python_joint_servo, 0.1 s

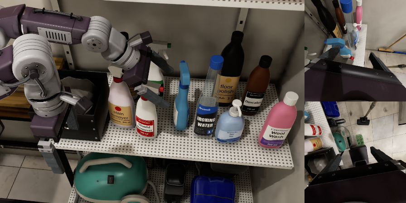R joints -23 42 29 0 109 23, 470 -12 316, 0 0 -100, 0 -100 0, 110. L joints 2 37 62 -10 40 -3, 687 240 280, 65 13 -75, -3 -98 -20, 110. Torso joints 609. Camera 710 -384 913, -7 66 -75, 99 10 0
right.servo_j([-0.406, 0.731, 0.513, -0.001, 1.896, 0.405])
right.gripper.move(0.110)
left.servo_j([0.039, 0.654, 1.076, -0.166, 0.693, -0.054])
left.gripper.move(0.110)
torso.move(0.609)

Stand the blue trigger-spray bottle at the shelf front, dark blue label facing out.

right.servo_j([-0.406, 0.731, 0.512, -0.001, 1.898, 0.406])
left.servo_j([0.116, 0.758, 0.969, -0.042, 0.589, -0.235])
